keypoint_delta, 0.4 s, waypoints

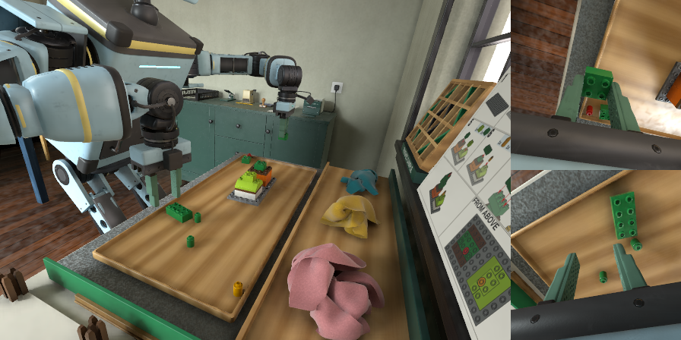R -177 281 486, 0 100 0, 60 0 80, 44. L 124 241 948, 0 100 0, -34 0 -94, 31. Base. Camera 373, 3 39 92, 100 -7 0

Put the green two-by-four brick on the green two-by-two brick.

R511519546499499501499499501 L501501500510499528489499471 B499500500
